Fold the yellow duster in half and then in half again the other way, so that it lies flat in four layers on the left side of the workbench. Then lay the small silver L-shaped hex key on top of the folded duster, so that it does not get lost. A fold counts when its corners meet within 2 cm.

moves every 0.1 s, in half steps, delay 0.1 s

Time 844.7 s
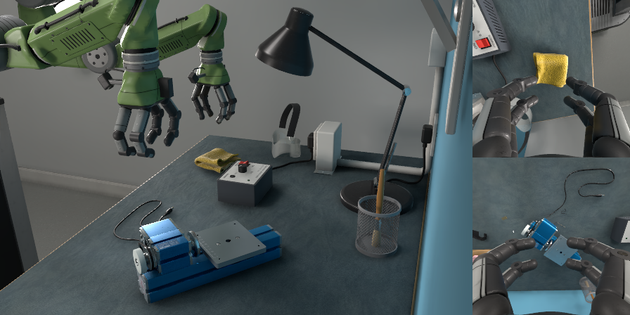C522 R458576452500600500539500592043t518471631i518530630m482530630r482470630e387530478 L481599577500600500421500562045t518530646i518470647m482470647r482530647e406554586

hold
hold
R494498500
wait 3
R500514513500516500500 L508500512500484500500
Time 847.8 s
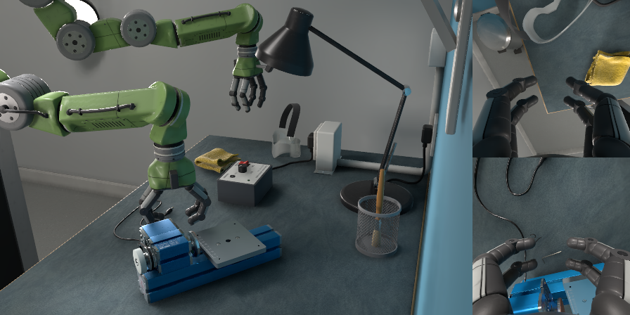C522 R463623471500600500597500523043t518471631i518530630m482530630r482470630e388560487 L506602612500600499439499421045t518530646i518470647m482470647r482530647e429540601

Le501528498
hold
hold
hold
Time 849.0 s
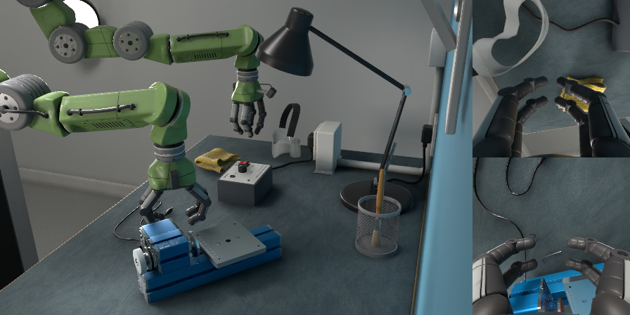C522 R463623471500600500597500523043t518471631i518530630m482530630r482470630e388560487 L504615580500600500438500421004t518512645i518492644m482492644r482509643e427547587

L489542441t500503502i500494503m500494503r500505503
L490542453m500495502
L488540466t500504502
L486536479i500497501
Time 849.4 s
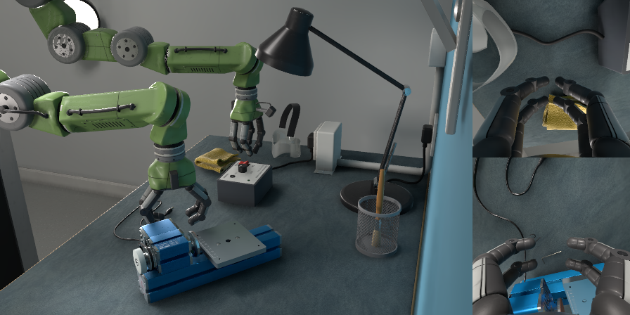C522 R463623471500600500597500523043t518471631i518530630m482530630r482470630e388560487 L503625570499600500438500421011t518514646i518487646m482487646r482513646e427551582

L483530492
L483520499
L481512506
L482506509
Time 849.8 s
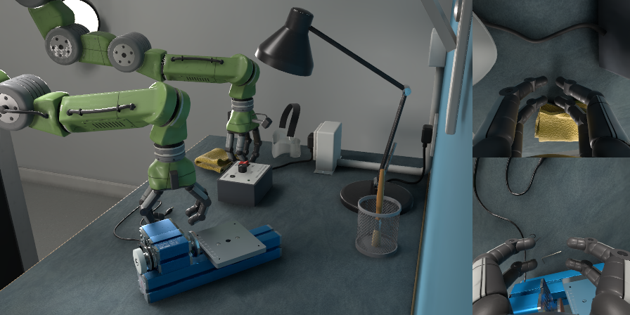C522 R463623471500600500597500523043t518471631i518530630m482530630r482470630e388560487 L499630569500600500438500421012t518514646i518486647m482486646r482514646e424554582

L481502512
L481500512
L488498508
Le496522499
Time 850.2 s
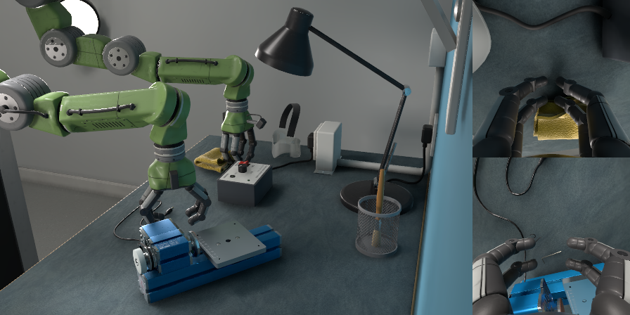C522 R463623471500600500597500523043t518471631i518530630m482530630r482470630e388560487 L496631571500600500438500421012t518514646i518486647m482486646r482514646e421556583

hold
Le499514498
hold
hold
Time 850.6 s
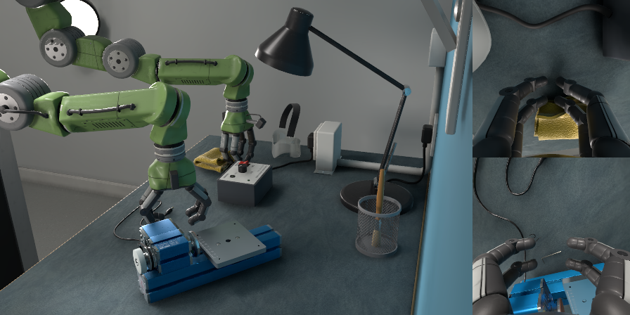C522 R464623471500600500597500523043t518471631i518530630m482530630r482470630e388560487 L497631571500600500438500421012t518514646i518486647m482486646r482514646e420558583

hold
L505490496
L514482492
L518468499
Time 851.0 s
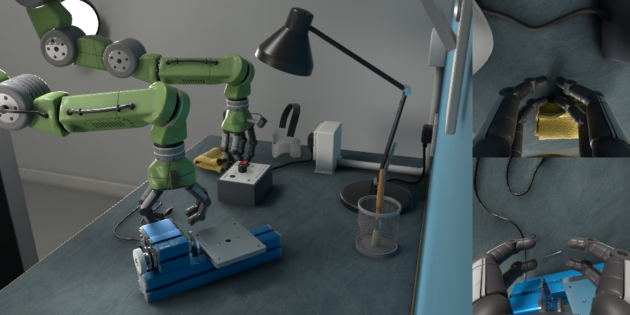C522 R463623471500600500597500523043t518471631i518530630m482530630r482470630e388560487 L498629570500600500438500421012t518514646i518486647m482486646r482514646e422556583

L517456509
L516450525
L513450538
L511452553
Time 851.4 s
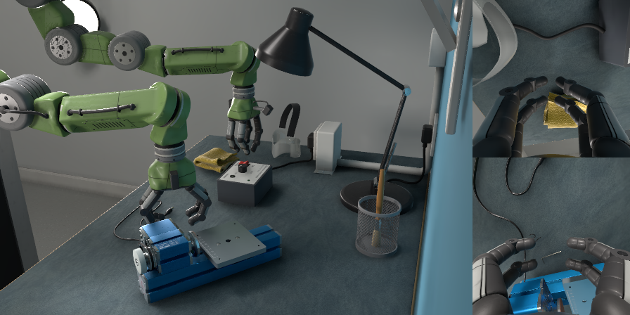C522 R464623471500600500597500523043t518471631i518530630m482530630r482470630e388560487 L502621574500600500438500421012t518514646i518486647m482486646r482514646e425553584

Re504496499 L508454564e510488526
L505458576
L505460582
L504462584
